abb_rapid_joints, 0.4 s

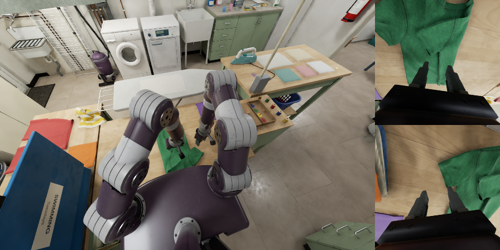R joints 8 31 34 114 67 3 -100, 342 -216 879, 1 6 -100, -43 90 5, 49. L joints -47 46 1 122 119 -17 -75, 339 -28 920, 21 14 -97, 1 99 14, 43. Torso joints 778. Base. Camera 10 -22 1642, 53 -16 -83, -29 -96 0
T_ROB_R: MoveAbsJ [7.8,31.2,33.9,113.6,66.8,3.4,-100.0], vmax, fine, tool0;
T_ROB_R: g_MoveTo 48.5;
T_ROB_L: MoveAbsJ [-46.9,45.8,1.0,122.3,119.5,-16.5,-75.3], vmax, fine, tool0;
T_ROB_L: g_MoveTo 43.4;
Set_torso [778.4];
Set_base [0.0,0.0,0.0];

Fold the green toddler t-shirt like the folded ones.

T_ROB_R: MoveAbsJ [5.1,20.6,52.7,106.3,66.6,0.5,-100.7], vmax, fine, tool0;
T_ROB_R: g_MoveTo 50.9;
T_ROB_L: MoveAbsJ [-45.8,43.6,1.3,123.6,115.1,-17.1,-72.0], vmax, fine, tool0;
